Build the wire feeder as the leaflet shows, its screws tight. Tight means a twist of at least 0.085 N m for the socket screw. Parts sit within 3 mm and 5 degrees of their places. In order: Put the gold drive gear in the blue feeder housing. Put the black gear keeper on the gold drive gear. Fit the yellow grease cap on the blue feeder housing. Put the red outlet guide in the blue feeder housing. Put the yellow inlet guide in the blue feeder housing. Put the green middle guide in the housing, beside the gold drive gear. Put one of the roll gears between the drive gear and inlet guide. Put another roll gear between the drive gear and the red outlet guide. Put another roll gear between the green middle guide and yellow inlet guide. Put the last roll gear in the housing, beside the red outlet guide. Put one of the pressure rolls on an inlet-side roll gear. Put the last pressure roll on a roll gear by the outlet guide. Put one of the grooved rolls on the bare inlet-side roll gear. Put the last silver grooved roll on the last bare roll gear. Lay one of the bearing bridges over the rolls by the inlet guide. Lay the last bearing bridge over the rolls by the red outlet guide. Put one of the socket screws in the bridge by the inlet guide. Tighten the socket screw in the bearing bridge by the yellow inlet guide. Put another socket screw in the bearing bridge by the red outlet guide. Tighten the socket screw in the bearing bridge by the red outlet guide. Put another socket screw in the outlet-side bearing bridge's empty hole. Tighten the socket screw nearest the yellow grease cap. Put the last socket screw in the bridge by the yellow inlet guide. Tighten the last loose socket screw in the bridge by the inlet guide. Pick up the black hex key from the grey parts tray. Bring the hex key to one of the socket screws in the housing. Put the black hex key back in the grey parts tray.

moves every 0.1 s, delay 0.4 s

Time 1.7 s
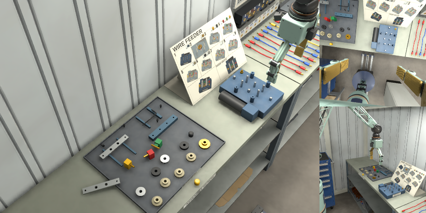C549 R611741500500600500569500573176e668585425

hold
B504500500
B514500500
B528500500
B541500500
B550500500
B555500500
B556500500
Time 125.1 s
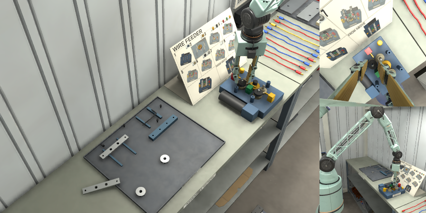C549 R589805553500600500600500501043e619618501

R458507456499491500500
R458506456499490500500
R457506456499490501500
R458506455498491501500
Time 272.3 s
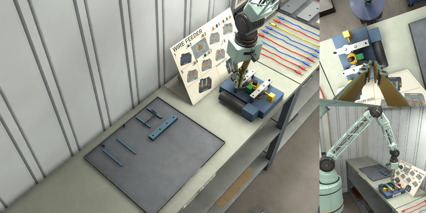C549 R581804544500600500406500465007e614616496

R500500500500540500500
R500500500500540500500
R500500500500539500500
R500500500500539500500
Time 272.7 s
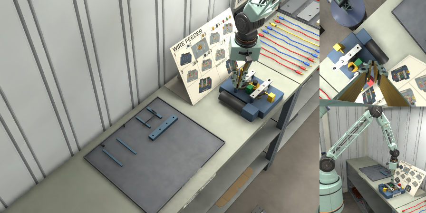C549 R581804544500600500401500513007e614616496

R500500500500540500500
R500500500500540500500
R500500500500539500500
R500500500500539500500
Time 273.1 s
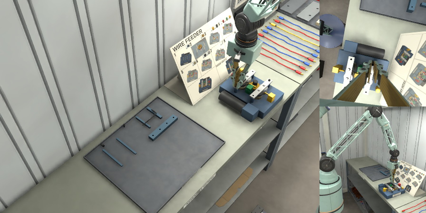C549 R581804544500600500426500568007e614616496

R500500500500539500500
R500500500500539500500
R500500500500539500500
R500500500500540500500
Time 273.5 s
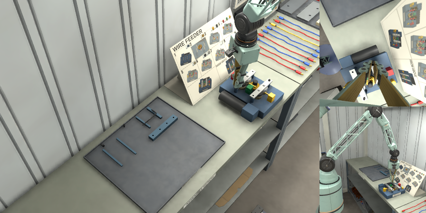C549 R581804544500600500479500598007e614616496

R500500500500540500500
R500500500500539500500
R500500500500539500500
R500500500500539500500
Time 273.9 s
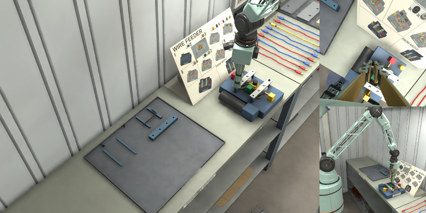C549 R581804544500600500539500592007e614616496

R500500500500539500500
R500500500500540500500
R500500500500540500500
R500500500500539500500
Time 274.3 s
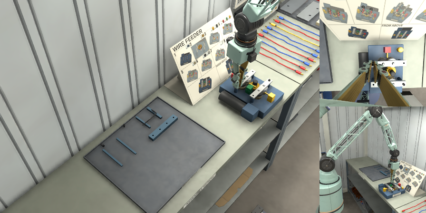C549 R581804544501600500585500553007e613616496

R500501500500539500500
R500501500500539500500
R500501500500540500500
R500501500501540500500
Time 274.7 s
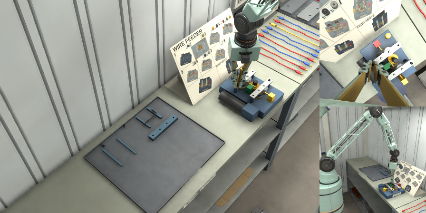C549 R581804544501600500600499494007e613616496

R500501500501539500500
R500501500500539500500
R500501500499539501500
R501501500500540501500
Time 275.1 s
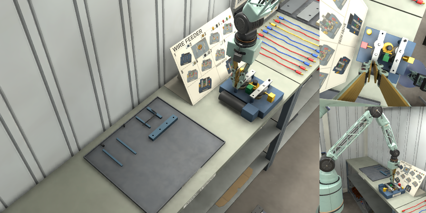C549 R581804544500600500578499438007e613616496

R501501500501540500500
R500501500500539499500
R500501500499539500500
R500501500499540500500
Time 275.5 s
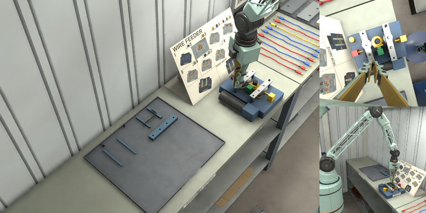C549 R581804544499600499529499404007e614616497

R500501500500540500500
R500501500501534500510
R500501500501519500507
hold
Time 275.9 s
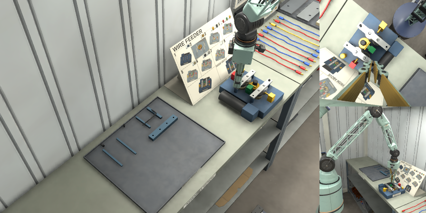C549 R581804544500600499468499405007e614616496

hold
hold
hold
hold
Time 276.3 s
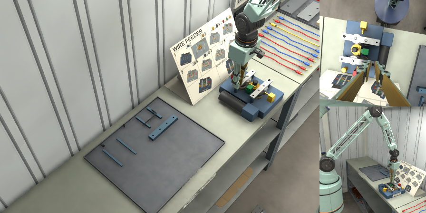C549 R581804544500600501433500426018e614616496

hold
R500501500499483500500
R500501500499466500500
R500501500500460500500
R500501500500460500500
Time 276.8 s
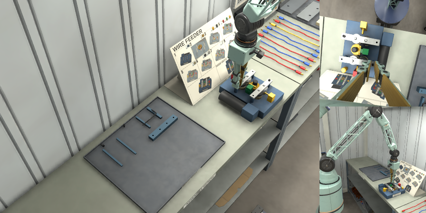C549 R581804544500600500434500425015e613616496

R500501500500461500500
R500501500500461500500
R500501500500461500500
R500501500500461500500
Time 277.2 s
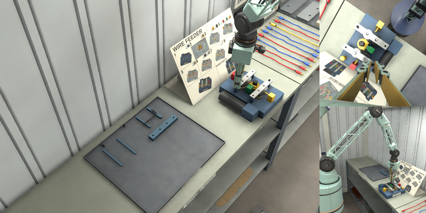C549 R581804544500600500476500403015e613616496

R500501500499461500500
R500501500500461500500
R500501501500461500500
R500501500500461500500
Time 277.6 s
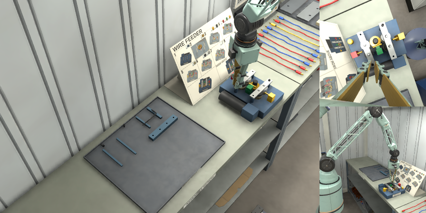C549 R581804544500600500536500407015e613616496

R500501500500461500500
R500501499500461500500
R500501500500461500500
R500501500500461500500
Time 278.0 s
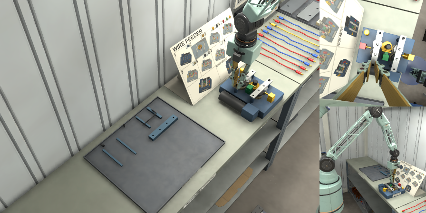C549 R581804544500600500582500443015e613616496

R500501500500461500500
R501501500500461500500
R500501500500461500500
R500501500500461500500
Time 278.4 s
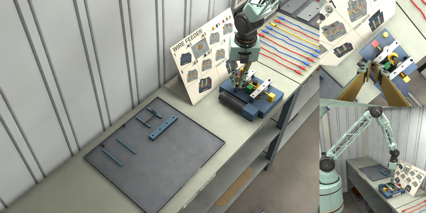C549 R581804544500600500600500501015e613616496

R500501500500461500500
R500501500500461500500
R499501500500461500500
R499501500500461500500
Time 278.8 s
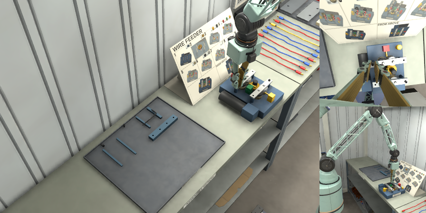C549 R581804544500600500582500557015e614616496

R500501501500461500500
R500501500500461500500
R500501500500461500500
R500501500500461500500
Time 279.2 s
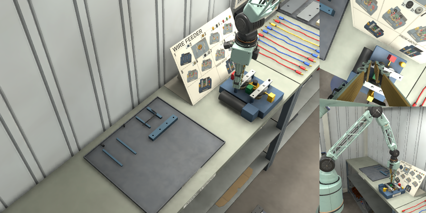C549 R581804544500600500534500594015e614616496

R500501500500461500500
R500501500500461500500
R500501500500461500500
R500501500500461500500
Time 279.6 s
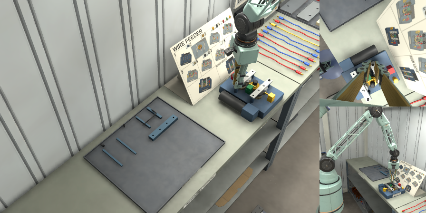C549 R581804544500600500475500597015e614616496

R500500500500461500500
R500501500500461501500
R500501500500461501500
R500501500500467500485
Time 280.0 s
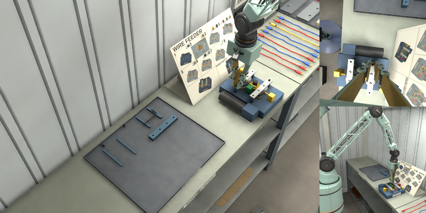C549 R581804544500600500424500565015e614616496

R499501500501483500500
hold
R500500500500500500500
hold
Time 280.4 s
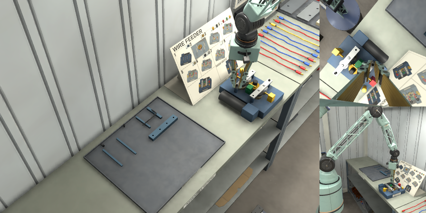C549 R581804544500600500401500512015e614616496

hold
hold
hold
R500501500500517500500
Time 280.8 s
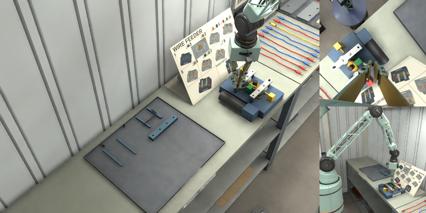C549 R581804544500600500400500502008e613616496

R500501500500534500500
R500501500500539500500
R500501500500539500500
R500501500500539500500
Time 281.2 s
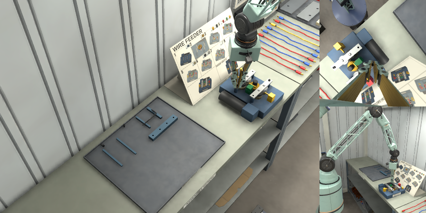C549 R581804544500600500400500506008e613616496

R500501500500538500500
R500501500500539500500
R500501500500539500500
R500501500500539500500
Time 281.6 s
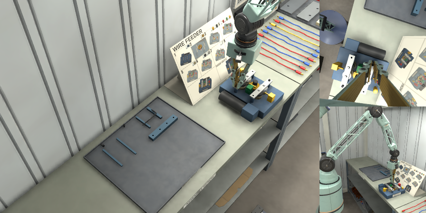C549 R581804544500600500421500561008e613616496

R500501500500539500500
R500501500500538500500
R500501500500538500500
R500501500500539500500
